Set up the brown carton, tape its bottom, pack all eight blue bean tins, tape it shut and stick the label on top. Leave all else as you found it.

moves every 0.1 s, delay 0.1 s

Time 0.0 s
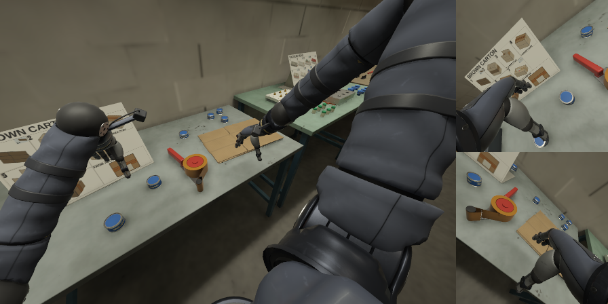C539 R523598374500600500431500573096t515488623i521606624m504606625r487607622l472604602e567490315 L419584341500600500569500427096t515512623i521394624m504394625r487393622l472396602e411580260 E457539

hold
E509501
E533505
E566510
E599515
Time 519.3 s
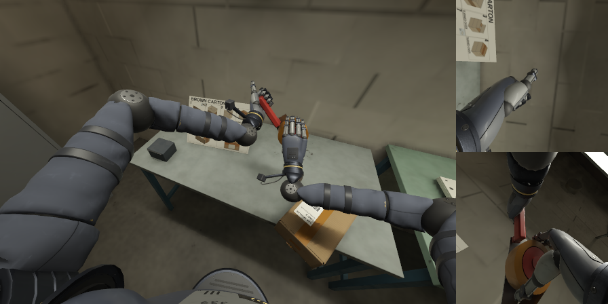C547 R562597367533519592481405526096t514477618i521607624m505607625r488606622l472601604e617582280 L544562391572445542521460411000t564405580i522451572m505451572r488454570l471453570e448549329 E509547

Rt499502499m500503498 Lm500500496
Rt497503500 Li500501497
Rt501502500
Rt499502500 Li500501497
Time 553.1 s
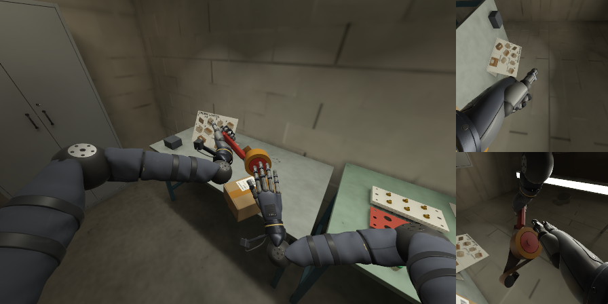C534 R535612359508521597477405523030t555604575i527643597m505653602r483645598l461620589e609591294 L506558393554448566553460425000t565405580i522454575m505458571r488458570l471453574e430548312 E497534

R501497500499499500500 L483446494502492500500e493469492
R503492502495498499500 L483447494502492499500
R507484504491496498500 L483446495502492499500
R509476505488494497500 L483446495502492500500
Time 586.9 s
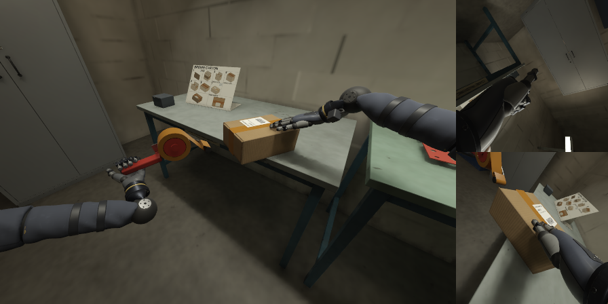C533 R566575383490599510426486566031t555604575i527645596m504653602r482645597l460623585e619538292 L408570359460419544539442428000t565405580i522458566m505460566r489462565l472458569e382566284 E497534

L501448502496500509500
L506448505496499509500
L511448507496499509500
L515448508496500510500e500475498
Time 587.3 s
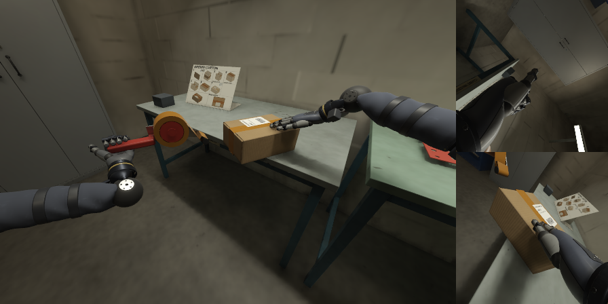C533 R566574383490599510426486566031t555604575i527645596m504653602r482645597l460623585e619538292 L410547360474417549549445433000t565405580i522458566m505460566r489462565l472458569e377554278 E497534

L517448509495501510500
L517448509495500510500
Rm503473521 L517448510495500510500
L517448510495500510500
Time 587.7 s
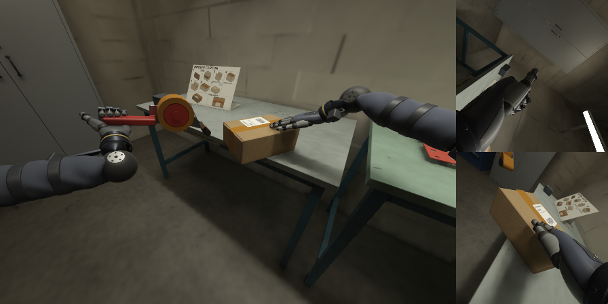C533 R566575383491599510426486566031t555604575i527645596m504654602r482645597l460623585e619538292 L418525363489417555559450437000t565405580i522458566m505460566r489462565l472458569e378545278 E497534

L517448509495500509500e506472499
L517448509495500509500e507470498
Rm503474520 L517449509496500509500
L514459508496500507500
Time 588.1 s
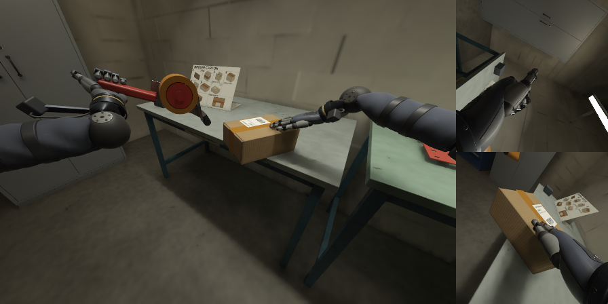C533 R566575383490599510426486566030t555604575i527645596m504653602r482645597l460623585e619538292 L425503366503421562567456440000t565405580i522458566m505460566r489462565l472459569e381533277 E497534

L510471506497500505500
R501516498m504475520 L505485504
hold
L501500503
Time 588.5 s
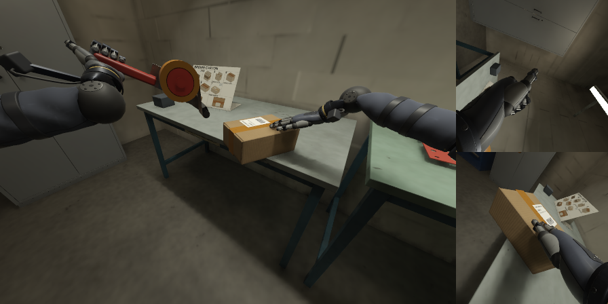C533 R566575383490599510426486566030t555604575i527645596m504653602r482645597l460623585e619538292 L429492368510424564571460442000t565405580i522458566m505460566r489462565l472459569e383527277 E497534

L501500502500500499500
hold
L500500502
R501516498
R503516496 B501500502
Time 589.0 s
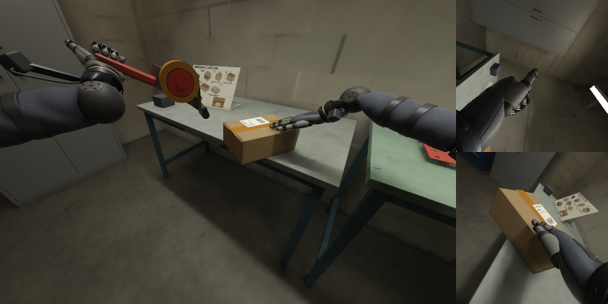C534 R566575383491599510426486566030t555604575i527645596m504653602r482645597l460623585e619538292 L429492368510424564571460442000t565405580i522458566m505460566r489462565l472459569e383527277 E497534

R504516493493499494500 L498500501 B504500504
R505516490m504475520 L496500500 B507500507
R506516488492500494500 L495500501500499498500 B509500508
R508517485 L495501502 B511500509
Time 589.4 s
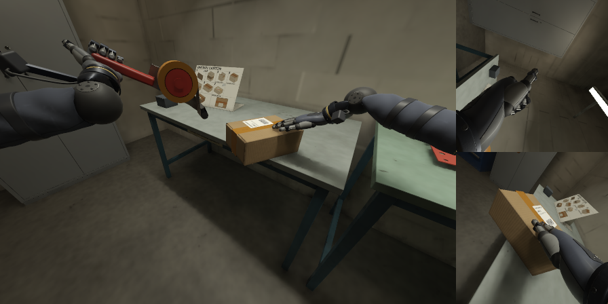C533 R568574381490599511427485567029t555604575i527645596m502651605r482645597l460623585e621538289 L428492367510424564571460442000t565405580i522458566m505460566r489462565l472459569e383528277 E497534

R510518482492500493500m506478517 L495501502 B512500512
R512518480491500493500 L495501502500499498500 B514500513
R514518478491500493500m506480516 L496500501 B515500514
R514518477490500493500m507481516 L497501502 B515500515
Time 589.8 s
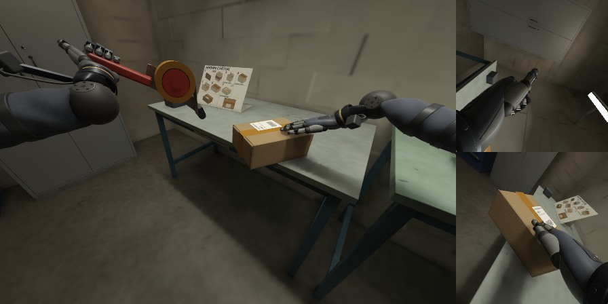C533 R574574373490599512430484569029t555604575i527645596m502649606r482645597l460623585e627540280 L426492366509424564572460443000t565405580i522458566m505460566r489462565l472459569e382528276 E497534

R516518476490501493500m507482515e507498486 B515500515
R517517476491502494500m507482515 L499500502 B515500515
R516516477491501494500m507481516 B514500513
R516516478490501494500m506482516 L501500504 B512500512
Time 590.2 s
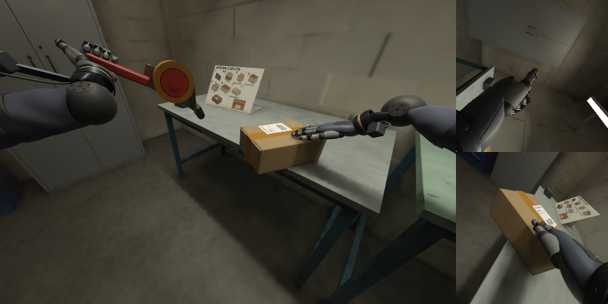C533 R581575363491599513433484573030t555604575i527645596m505652603r482645597l460623585e634542270 L425492366509424564572460443000t565405580i522458566m505460566r489462565l472459569e382528275 E497534

R514515480491501494500 L503501504 B510500511
R512514483491501494500m505481517 L503500504 B508500510
R510513486m504479519 L503499503 B507500508
R509513490492500494500i500499501m503479519r500499501 L504499503500501498500 B504500506
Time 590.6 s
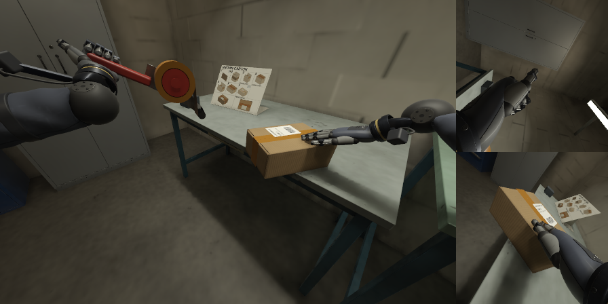C534 R587575355492599511436486575032t555604575i527645596m507655600r482646597l460623585e637546262 L426492366509424565572460443000t565405580i522458566m505460566r489462565l472459569e382528275 E497534

R508514493492500495500m502478519 L506500504
R507513494 L507499504
R507513494i500499500m500477521r500498502 L506498502500501499500
R506513496493500496500i500498502m500476521 L504499502
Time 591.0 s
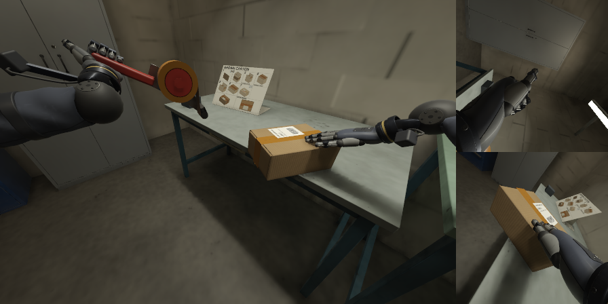C534 R589575353492599511436487575032t555604575i527645596m508656598r483646596l460623585e638548260 L428492367510424565571460442000t565405580i522458566m505460566r489462565l472459569e383528277 E497534

R505513496i500499500m499475522r500498503 L503499502
Ri500498502r500497503
R506514496i500499500m499474522
R506514496493501496500i500497501m498473523 L504499501
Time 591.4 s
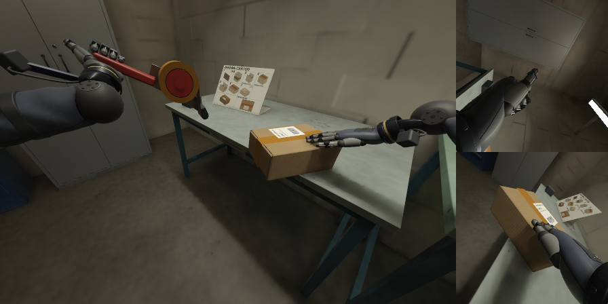C534 R590575353492599511436487575031t555604575i527644596m507656599r482645597l460623585e638548259 L429492368511425565571460442000t565405580i522458566m505460566r489462565l472459569e383527277 E497534

Ri500499499r500497503
Ri500500498m498473523r500498503
R502502501500500500500i500501497m497472523
R505502502i500499500m497471524r500497504
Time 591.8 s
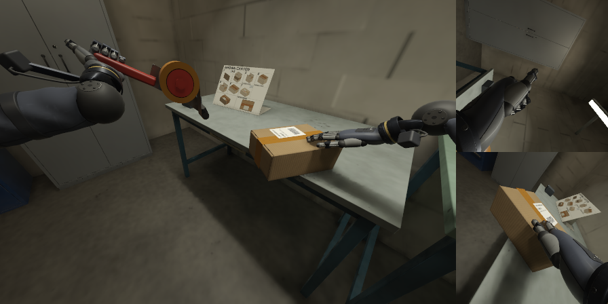C534 R590575353492599512436486576031t555604575i527644594m507655600r482645597l460623585e639548259 L429492368511425565571460442000t565405580i522458566m505460566r489462565l472459569e384527277 E497534

R509506503i500500502m497475519r500500501
R513509505i500501501m497477516r500501498
R518509508i500499502m495478516r500502498
R522510510i500498502m494479515
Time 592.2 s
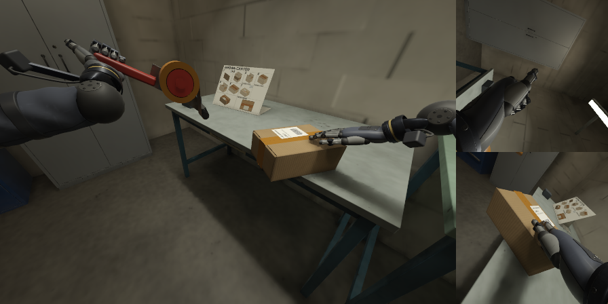C534 R592574355490598515435482574028t555604575i527645595m509647608r482644599l460623585e639549259 L429492368511425565571460442000t565405580i522458566m505460566r489462565l472459569e384527277 E497534

R523510511m493482513
R523510511m493484512
R523510511m492485512
R523510511m492486511
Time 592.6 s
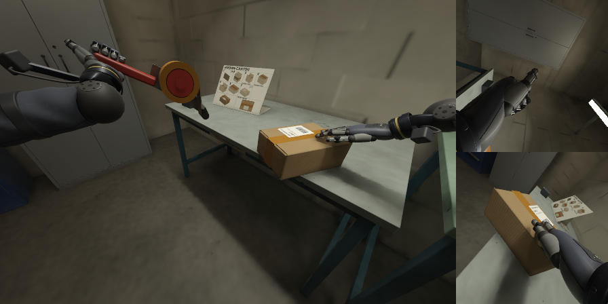C534 R600574359490598515435482574026t555604575i527643597m510647608r482645598l460623585e638549261 L429492368511425565571460442000t565405580i522458566m505460566r489462565l472459569e384527277 E497534

R523510511m491485512
R523509511m490486512
R523509511m490487511
R523509511m489486511
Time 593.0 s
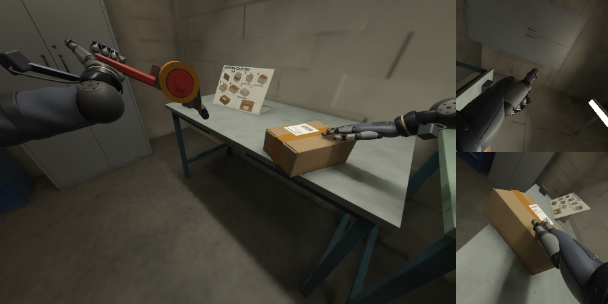C534 R608574363490598515435482574028t555604575i527643597m508649607r482645598l460623585e637548264 L429492368511425565571460442000t565405580i522458566m505460566r489462565l472459569e384527277 E497534

R523509511m489486511
R523508511m489486511e494492513
R522508511m490488510
R523508511m491488509
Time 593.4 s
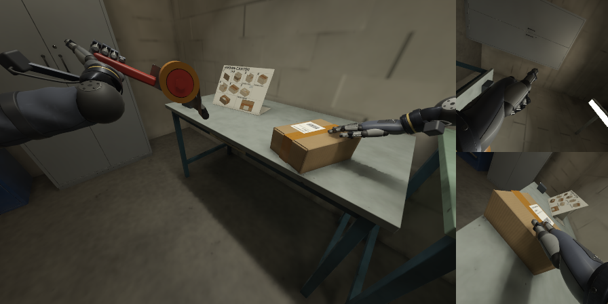C534 R616574368490598514435483574028t555604575i527643597m503650606r482645598l460623585e636546268 L429492368511425565571460442000t565405580i522458566m505460566r489462565l472459569e383527277 E497534

R521508510m493489509
R514508506m493489509
Rm495491508
Rm495492507
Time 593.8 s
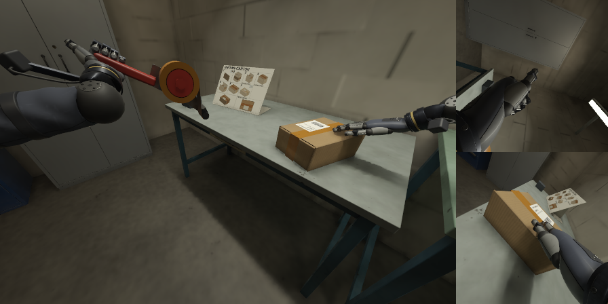C534 R622574371490599514435483574028t555604575i527643597m501651605r482645598l460623585e634545272 L429492368511425565571460442000t565405580i522458566m505460566r489462565l472459569e383527277 E497534

Rm496492507
Rm496492507
R503503501m497492507 L501497501
R503499501e498490503 L501493501e500493500
R503494501m497492507e498485503 L501487501e500487500
R502488500m498493507e499482502 L501483500e500483501
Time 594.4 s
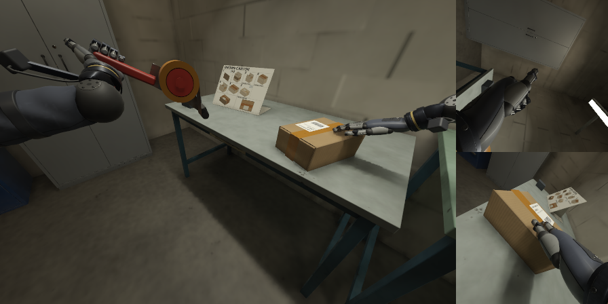C534 R622575371491599513435484575028t555604575i527643597m502651604r482645598l460623585e633544272 L429492368511425565571460442000t565405580i522458566m505460566r489462565l472459569e383527276 E497534

R501483499m499495505e499479502 L501480500e500481501
R500476499m502502499e499478501 L500476500e501479500
R499475500m504508493e499480502 L500475499e501480500
R499478500m504509492e499481501 L500478499e500481500
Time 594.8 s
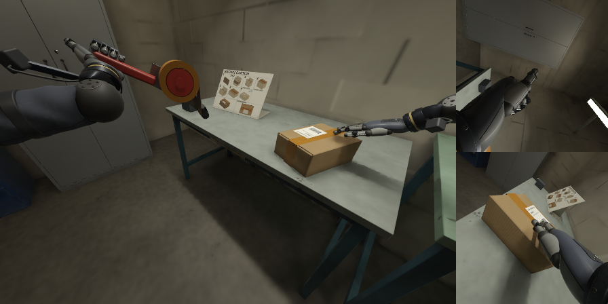C534 R623575370492599511436487576025t555604575i527643597m500644611r482645598l460623585e633544272 L429491368511425565571460442000t565405580i522458566m505460566r489462565l472459569e383527276 E497534

R500481500e500481500 L500480500e500481501
R500479499m501502497e500480500 L500479500e500480501
R500479499m501502497e500480500 L500479500e500480501
R500479499e500480500 L500479499e500480500
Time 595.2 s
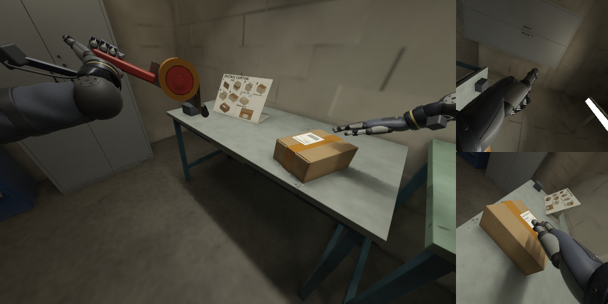C534 R622574370492599511436487576030t555604575i527643597m504653603r482645598l460623585e632543272 L429491368511425565571460442000t565405580i522458566m505460566r489462565l472459569e383527276 E497534

R500481500m500502497e500481500 L500479499e500480500
R500481500e500481500 L500480500e500480500
R500481499e500481500 L500480500e500481501
R500481499e500481500 L500480499e500481501
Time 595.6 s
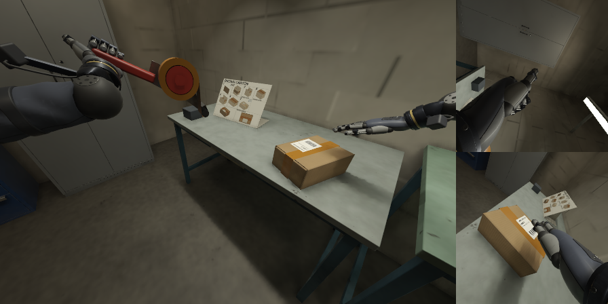C534 R622574371492599511436487576029t555604575i527643597m504651605r482645598l460623585e632543273 L429490368511425565571460442000t565405580i522458566m505460566r489462565l472459569e383526276 E497534

R500481499e500481500 L500480499e500481501
R500481499e500481500 L500480500e500480501
R500481500m500503497e500480500 L500479500e500480501
R500479500e500479501 L500478499e500479500
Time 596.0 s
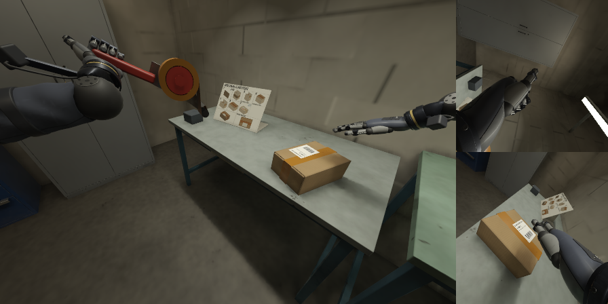C534 R622574370492599511436487576029t555604575i527643597m504651605r482645598l460623585e633544272 L429491368511425565571460442000t565405580i522458566m505460566r489462565l472459569e383527276 E497534

R500479499m500503496e500480500 L500478499e500479500
R500480499m500502497e500481500 L500479499e500480501
R501480499m500500499e500480500 L500479500e500480501
R501479500m500499501e500479500 L500478500e501479500
